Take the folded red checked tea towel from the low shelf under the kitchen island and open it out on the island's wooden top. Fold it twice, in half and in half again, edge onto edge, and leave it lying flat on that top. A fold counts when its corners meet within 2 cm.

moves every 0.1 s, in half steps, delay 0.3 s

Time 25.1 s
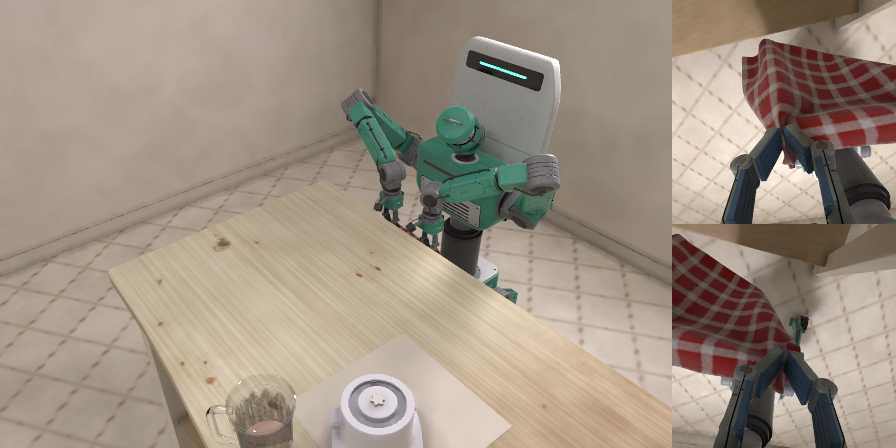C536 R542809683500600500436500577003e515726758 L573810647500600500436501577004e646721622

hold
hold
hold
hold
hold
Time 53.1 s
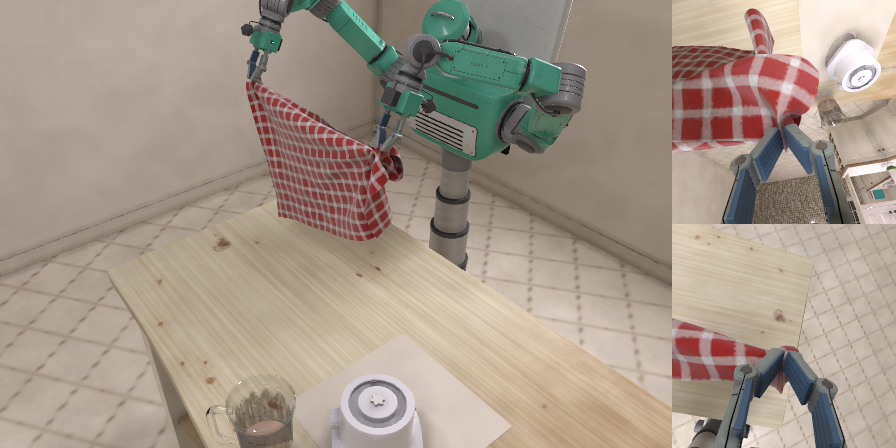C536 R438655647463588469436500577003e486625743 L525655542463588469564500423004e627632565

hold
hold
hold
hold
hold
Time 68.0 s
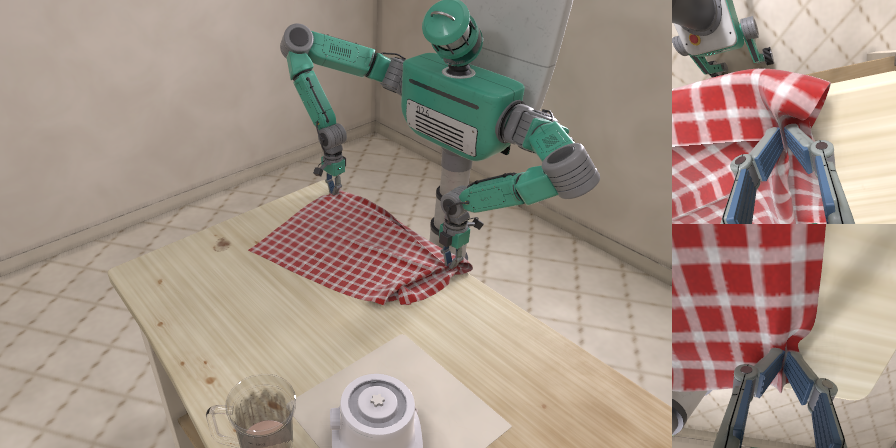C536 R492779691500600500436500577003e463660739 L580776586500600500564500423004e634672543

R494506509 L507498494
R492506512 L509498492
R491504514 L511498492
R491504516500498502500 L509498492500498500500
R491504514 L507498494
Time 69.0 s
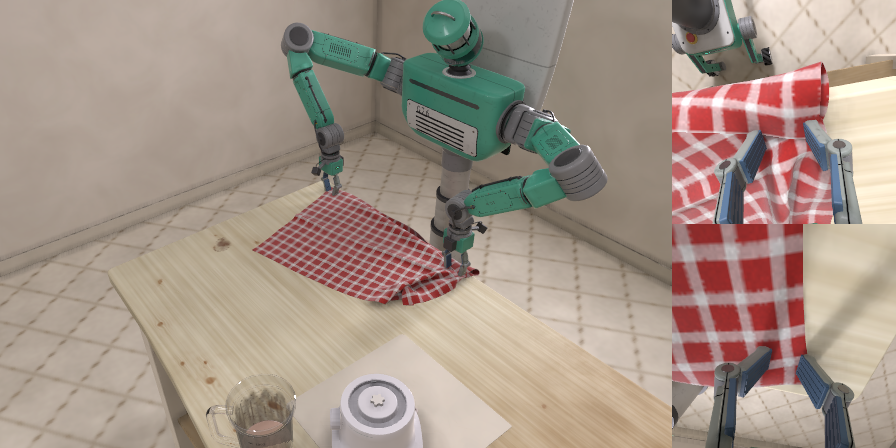C536 R489779694500600499435500576036e463660742 L583777583500600500566500424041e638673543

R477436480500500500500 L476440484500496500500e506472509
R468440472498500500503 L467444478500496498503e497474507
R462442465498500502500 L462444473500496498500
R455444460498500502504 L452446467500494500504
R447448454497500505500 L443450461500494500500
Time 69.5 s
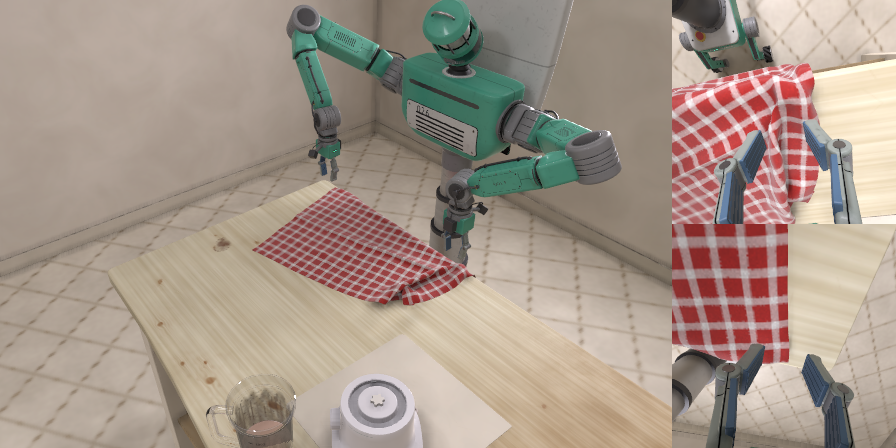C536 R487761692499600499435500576041e469648751 L580759581499600500567500425041e645664545

R438452446497500505503e499498486 L436456456500494500505
R430456437497502505500e495506475 L428460450498492500500
R420462429495502505503e492510463 L421464443498490500503
R414466422495502505500e490512451 L412468439500490500500
R407468417495500505503e487518439 L404472432500490502504e426506505
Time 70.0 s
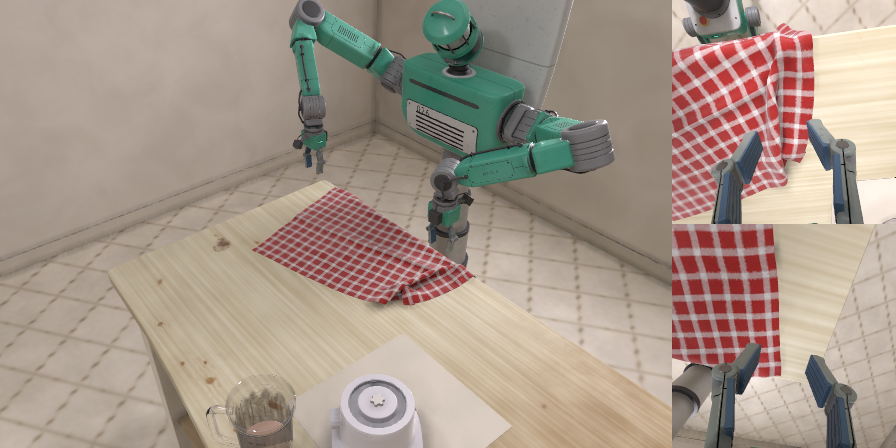C536 R474748681497600497435500576048e471644751 L567747572500600500570500429047e640658547

R400474411493500508500e487524429 L397476427498490502500e416512509
R392480404493502508504e489536417 L390482423498488500504e403520514
R385486397493502508500e488550404 L383486418498486500500e388530521
R397490409493502508500e491552410 L395492426498488502500e396536522
R442494447 L440496457
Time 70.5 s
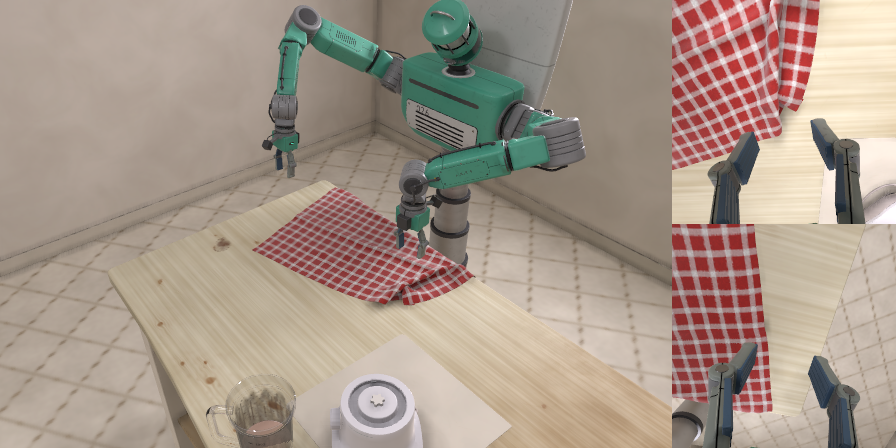C536 R451740660493600494435500576054e469647738 L543739555500600500576500435054e624657549

L485496489
R505492505
hold
hold
hold
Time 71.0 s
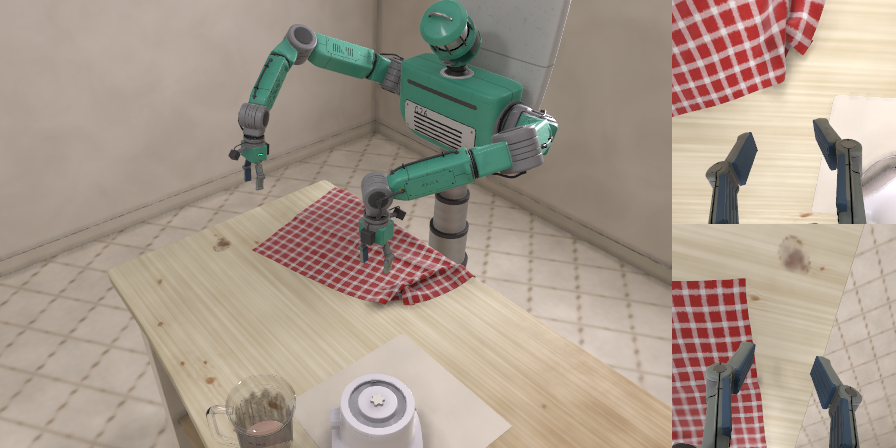C536 R431738642490599491437501577058e467655723 L523738541501600501581500441058e606662553

hold
L502498500
hold
R502498502
hold
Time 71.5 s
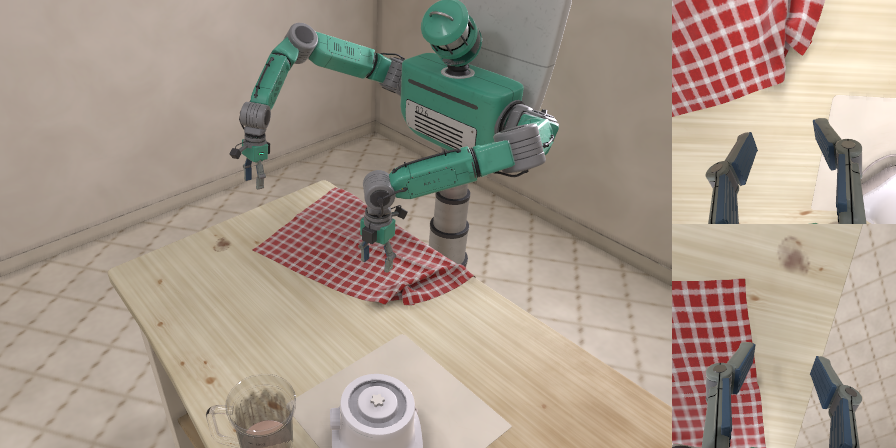C536 R431738642489599490437501577058e467655723 L523738541500600500581500441058e606662553

hold
R506522468497494505496 L519522510500520500495
R511548436492488510491 L536548517500540500491
R517566417490484512500 L545564519500552500500
R515564415490484512490 L544562517500552500490
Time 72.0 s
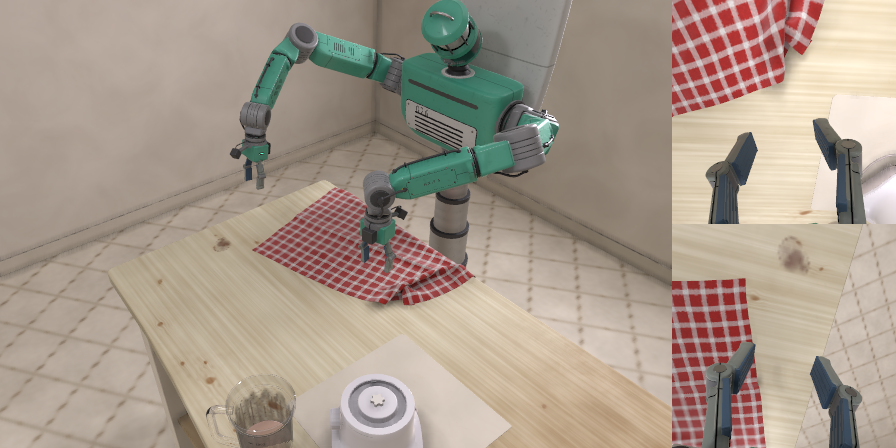C536 R431738642489599490437501577058e467655723 L523738541500600500581500441058e606662553

R515564415488484511500e508560431 L543558522500552500500
R516562419488486511495e509566435 L543558522500552500496e521536483
R516562419488486511500e514570438 L541560522500552500500
R515558423488486511500 L539556520500548500500
R509538453491490506500 L526534515500532500500
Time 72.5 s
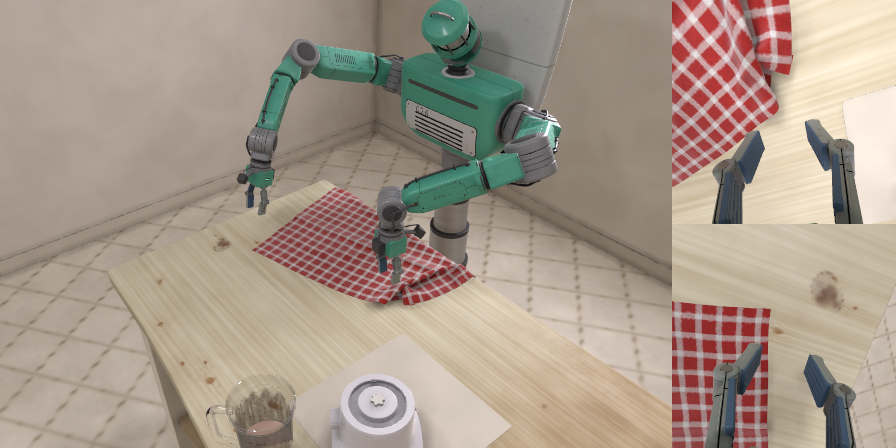C536 R433753623482597481427500569045e469665707 L533753545500600500550500413044e613667549

R505514485495496503500
hold
hold
R499496504
hold
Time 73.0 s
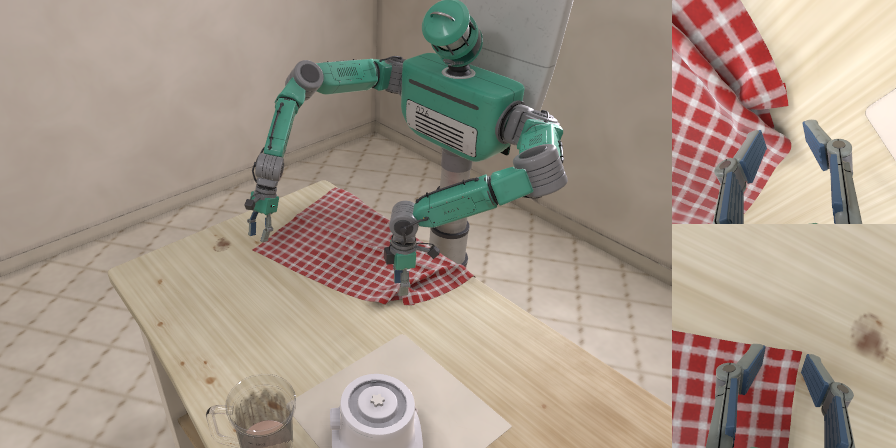C536 R436765608478594472421500562040e471676697 L540764548500600500519500402040e617672546

L501496504
hold
L501494504
hold
hold
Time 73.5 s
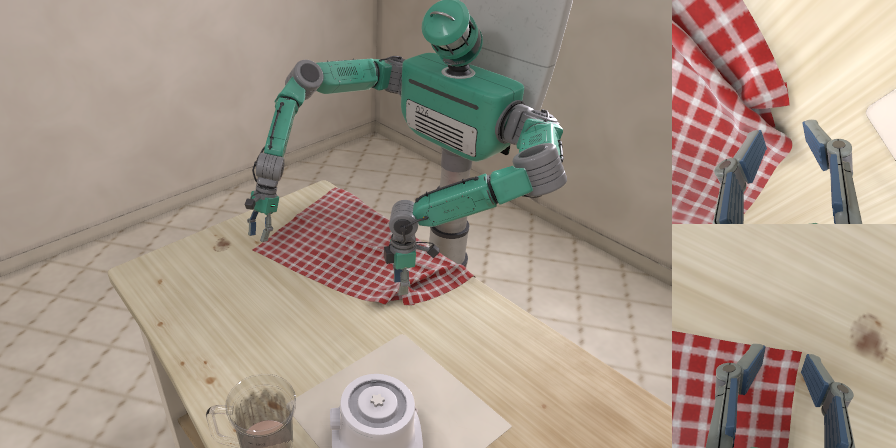C536 R436765608478593472421500562040e471676697 L540764549500600500519500402040e617672546

hold
R501516504 L539520519500496500474
R503532504 L576542531500494500460
R505540503 L585550533500492500500e548520486
R504534501 L562542524500494500500
R500532502 L534536515
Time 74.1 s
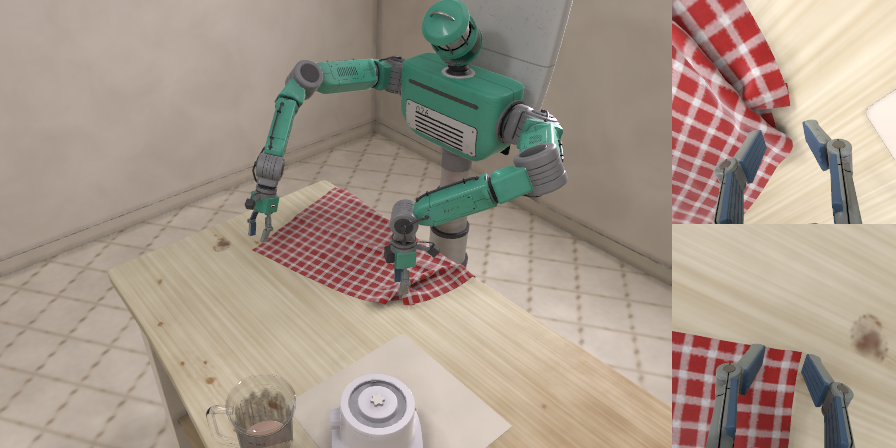C536 R436766608478593472421500562040e471677696 L542765550500600500520500402040e619672546

R500530502 L512530508
R499524504 L501524504
R501520506 L501520504
R501510504 L501510504
hold
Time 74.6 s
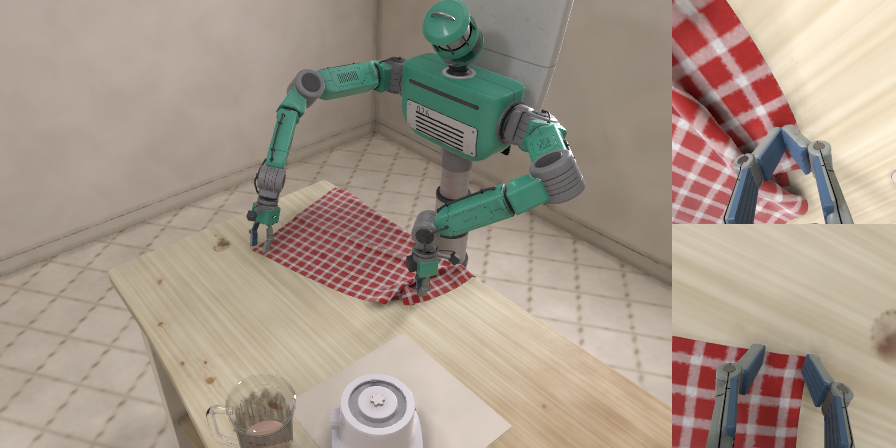C536 R436776608478593472421500562040e472683694 L556777555500600500524500403000e626676543

hold
hold
hold
R501502504500500500490 L513500503
R503502504500502500490 L526500505
R504502501500502500490 L536500505500502500500
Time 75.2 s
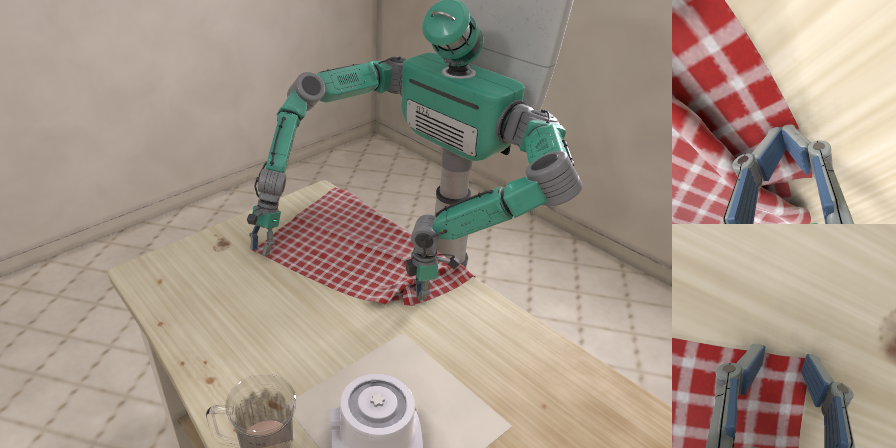C536 R436778608478593472421500562040e472685693 L556779555500600500524500403000e625677543

R508502498500502500490 L538500504
R509502496500500498490 L536500505e530504496
R511502496500500498490 L534500505e528508496
R511502496500502498490 L536500507500502498500
R511502496500502498490 L536500507
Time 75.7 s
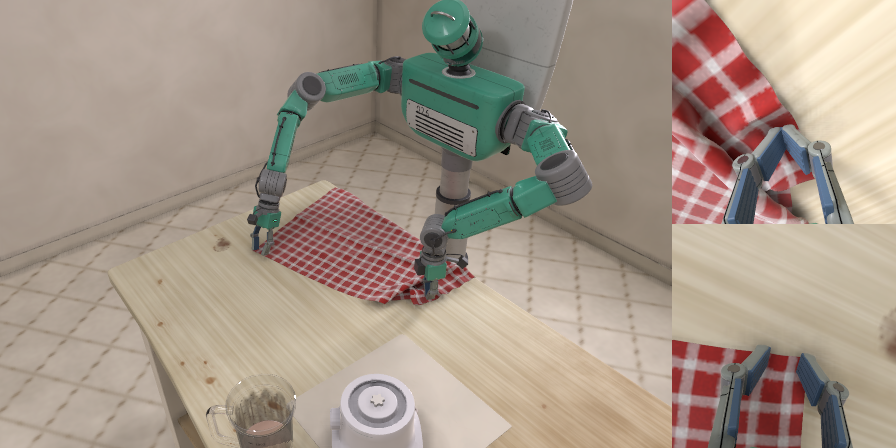C536 R436778607477593472422500563030e473685693 L562779555499600500523500403000e630676543

R512502498500502498490 L536500505
R512504498498500498490 L534500505
R508504500498500500490 L523500503
R506504501500500500500
hold
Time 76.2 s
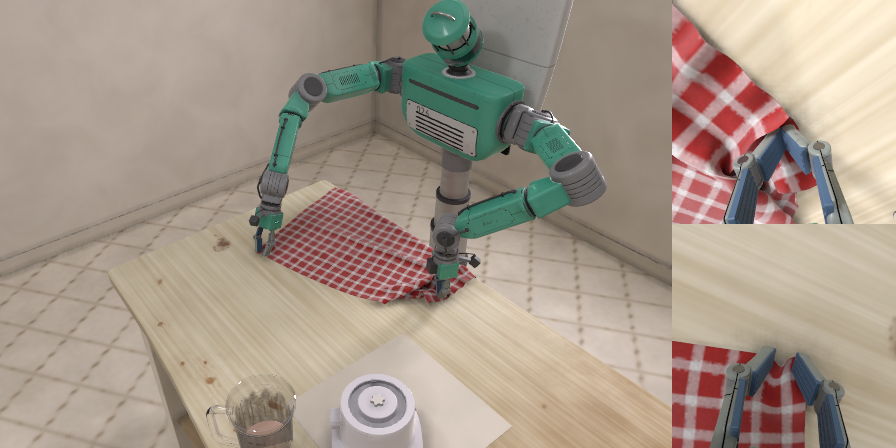C536 R438778606478593472423501564020e474685691 L570779556500600499522500402000e638677542

hold
hold
R503502504500500498493
R503502504500500498495
R503502504500500498495
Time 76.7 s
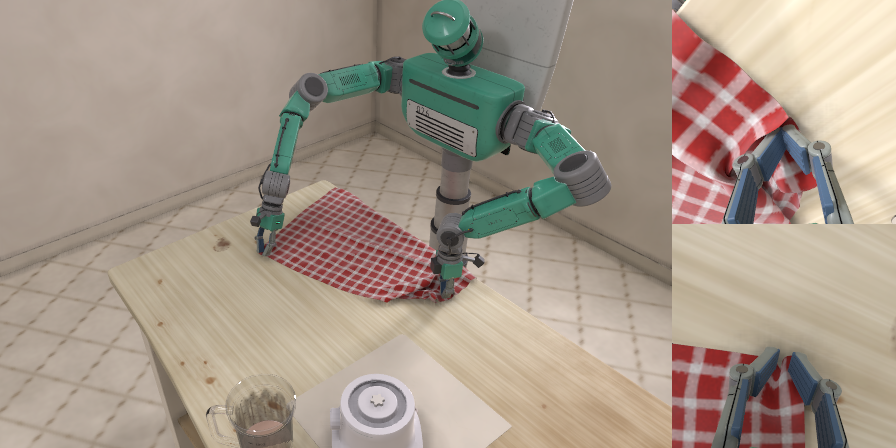C536 R439778605477593472423500564013e474684691 L572779557500600499522500402000e641676542

R503502504500500498495
hold
hold
hold
hold
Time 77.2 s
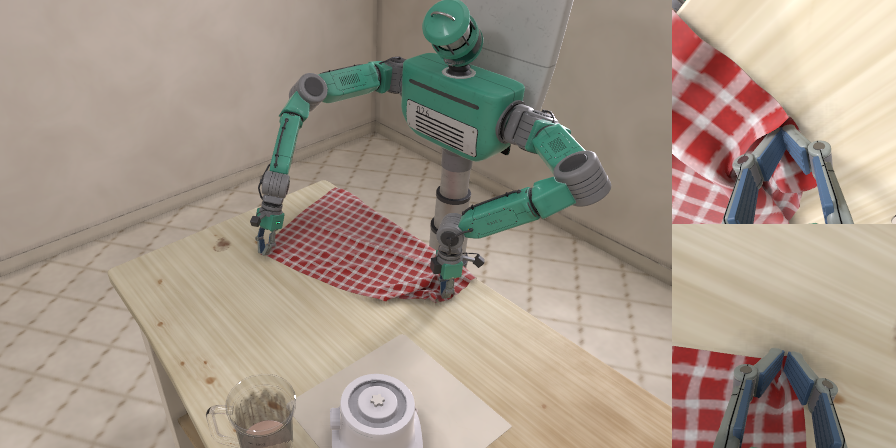C536 R439779605478594472423501564003e474685691 L572779557500600500522500402000e641676542

L498472500500502500510
L493446497500500500520e513482503
L482432493e507476505
R501500504 L474438493500498500540e493480504
L459444490500498500500
L451452490500496498500
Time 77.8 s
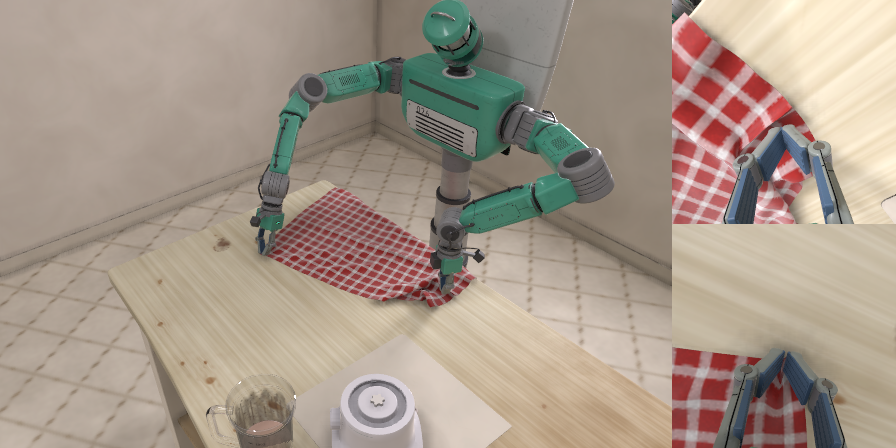C536 R439779605478594472423501564003e474685691 L572773556500600500522500402001e642674543

L466470493
L485486499
hold
L501496504500500502500
hold
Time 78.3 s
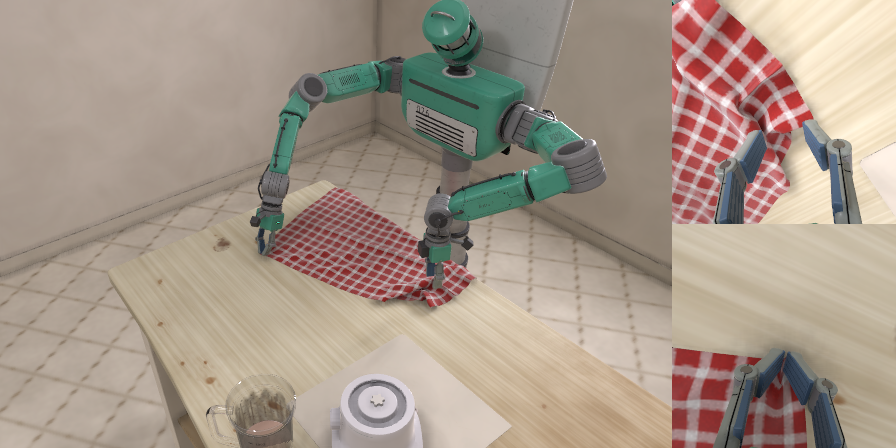C536 R439779605479594472423501564003e474685691 L563762553501600500524500403040e638669544

L500500502500498500500
L497518495500486500500
L494536489500472500500
L494544489500468500500
L494540491500472500500
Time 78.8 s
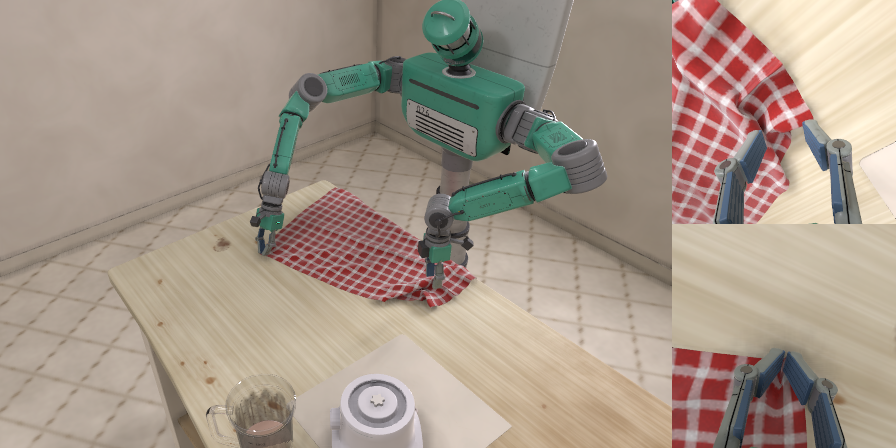C536 R439779605478594472423501564003e474685691 L563763553500600500525500403040e638669544

L495536495500480500500e481526496
L497532496498488500500
L500528500498494500500
L500524502
L500520502
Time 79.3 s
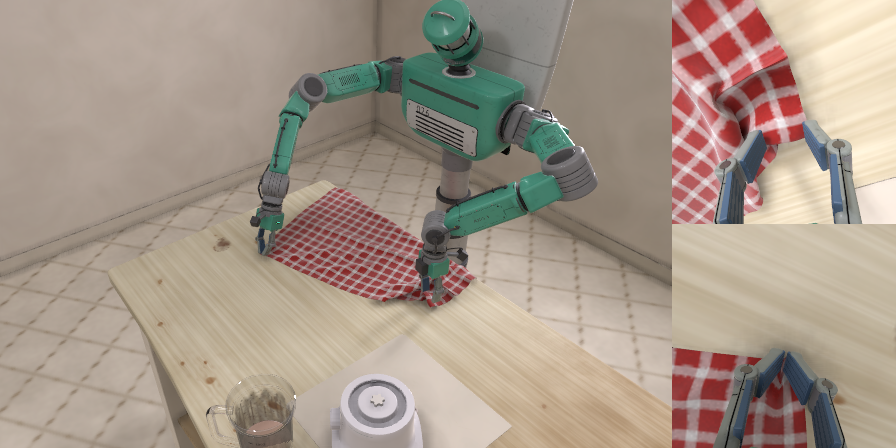C536 R439779605478594472423501564003e474685691 L561773550500600500546500411040e633673543

L500516502500500500497
L501510504500500500496
L503506504500500500508
hold
L502504502
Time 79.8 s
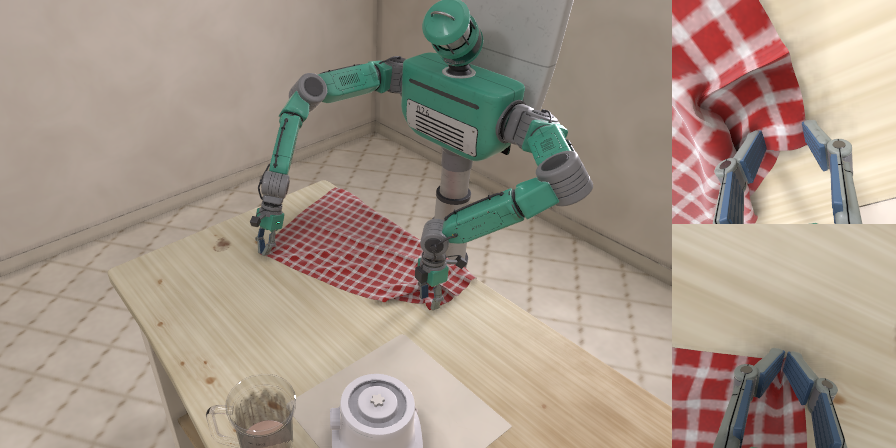C536 R439779605478594472423501564003e474685691 L561779550500600500548500412040e631676543

hold
hold
hold
hold
L502504502500500500490
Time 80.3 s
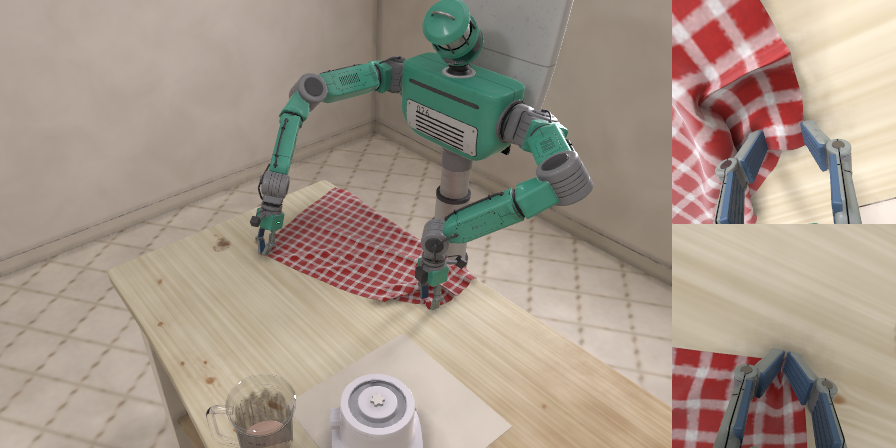C536 R439779605478594472423501564003e474685691 L561779550500600500548500412037e631676543

L503502504500500500490
L501502506500502498490
L498504509
L496504511500502498490
L496504511500502500490
L497504513500502500490
L497504513500502500490
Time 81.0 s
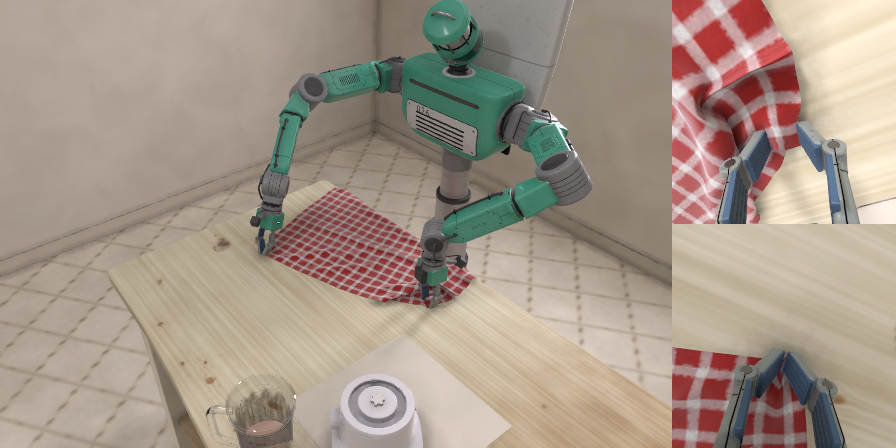C536 R439779605478594472423501564003e474685691 L560779550500600500547500412028e630676543

L497504513500502500490
L499504513500500500490
L500504510502500500490
L500504508502500500490
L501504504500500500491
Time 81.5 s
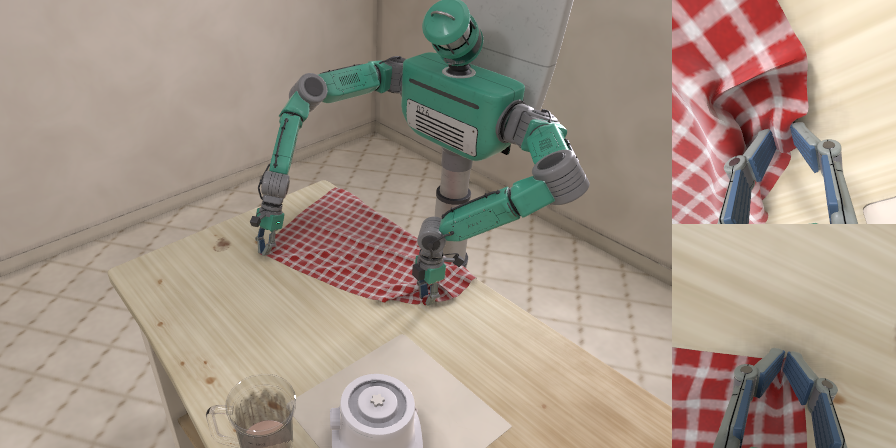C536 R439779605478594472423501564003e474685691 L559779552500600499546500411018e628676543

L503504504500500498495
L503504504500502498495
L503504504500500500495
hold
L504506501502500500500
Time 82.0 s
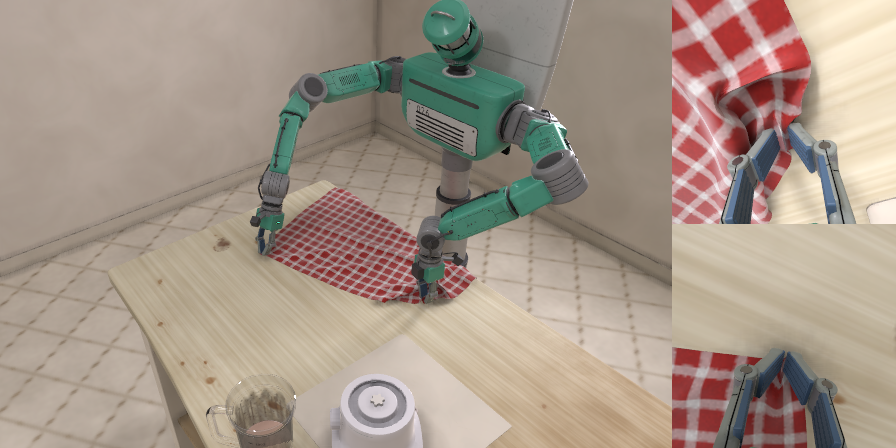C536 R439779605478594472423501564003e474685691 L559779553500600500546500411010e628676543

hold
hold
R508470511505500503500e500484502 L489474494e496500501
R516440517511502502500 L475444487500500498500e493488504
R519416523513502501500 L467422487
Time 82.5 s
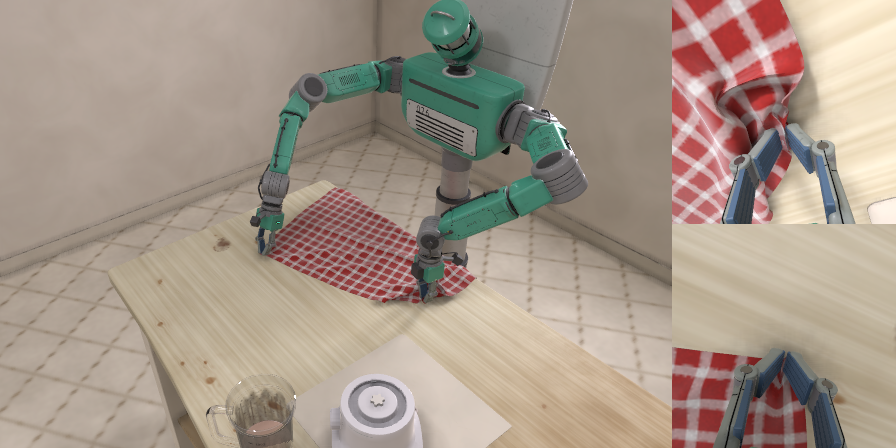C536 R439779605479594472423501564003e474685691 L559779553499600500546500411006e628676543

R523416530512502500500 L472418494
R524418536510502498500 L478418503
R527418539509502496500 L485418507
R528418547507502494500e496444538 L490418512500496500500e508472507
R530418555507504492500e494446548 L491418516498494502500
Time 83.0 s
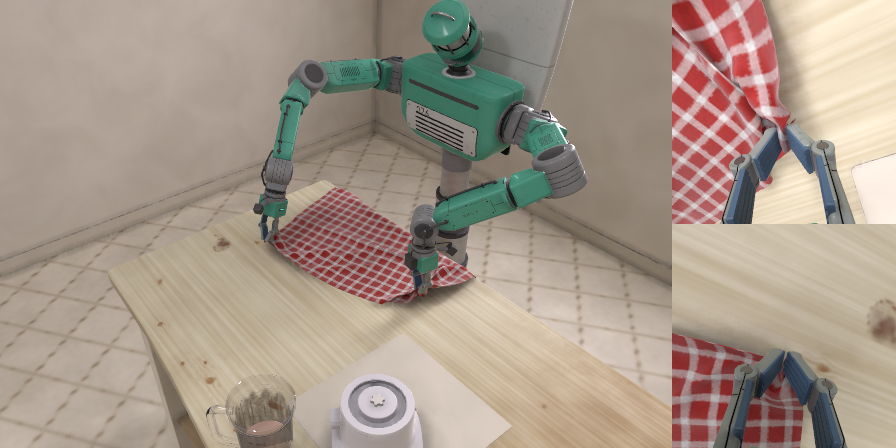C536 R443766609477595479424496564003e474673693 L553766550500600500546500411006e627671544

R532418565507506492500e495444554 L492418518497494505500
R533416571506508491500 L492418518497492505500
R534416577504508491500 L492418518497490505500
R537418580504508491500 L490420520497490505500
R539418582504508491500 L490420522497490505500
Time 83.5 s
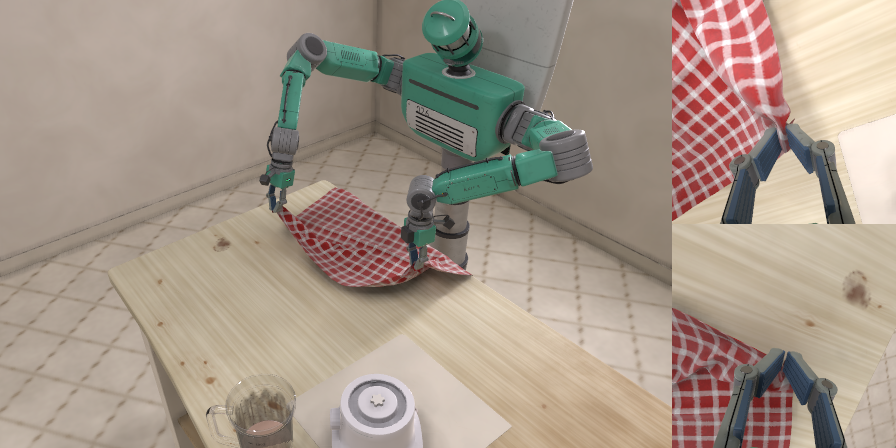C536 R449748619480597485425495566003e474655705 L550748552499600499548500412006e630662546

R539418582506510491500e507458574 L492420520496490503500e501472514
R541420579506510491500 L494422520496490503500
R543424577504508491500 L494424520496492503500
R544424573505506493500 L494426520498494502500
R545426570505504493500e515472564 L496428519498494502500
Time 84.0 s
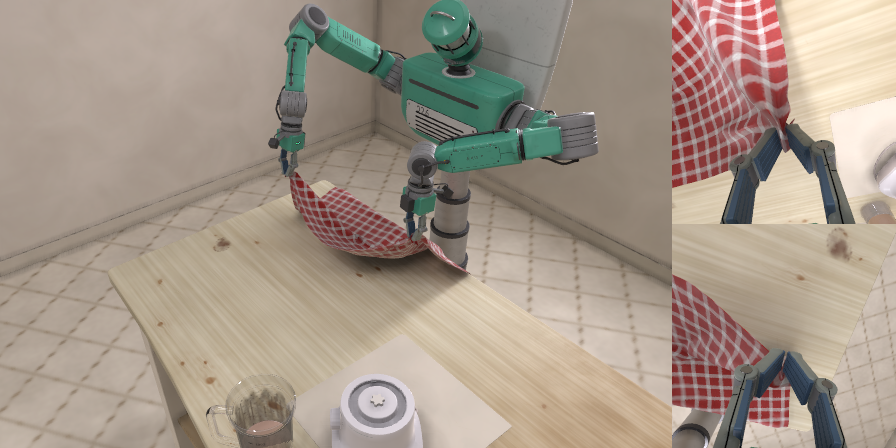C536 R459726640487599490430498571003e476640725 L548726557494600496556499417006e633652550

R548428564505504495500e517476560 L502430520
R548430562503502495500 L509430525500498498500
R549430559505502495500 L519432533502498498500e509480512
R549430559505502495500 L528432537
R551432559505502495500 L538434543502496498500
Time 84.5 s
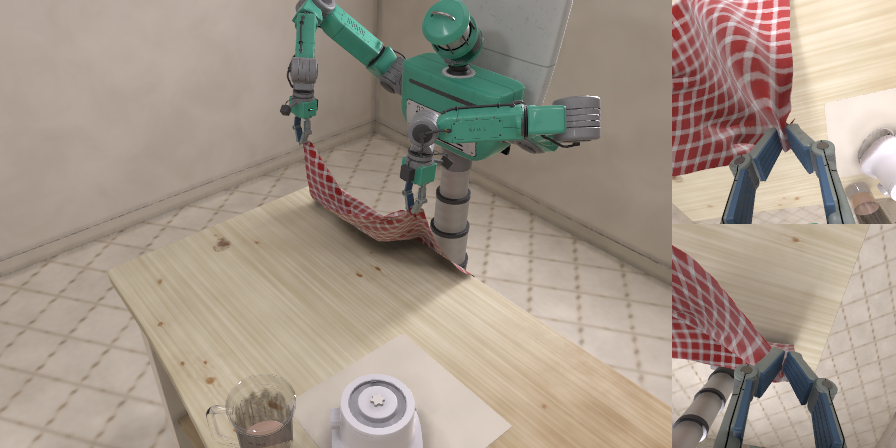C536 R470707658492599494434499575003e480631743 L547708562492599493561499421006e635644554

R551434559503502495500 L545434548
R551434557503502495500e518494549 L552434553504498497500
R553434556503502495500e498514547 L557436556504498497500
R555436556e480532541 L564438560503498495500
R552438555504502497500e477536535 L568438563503498495500
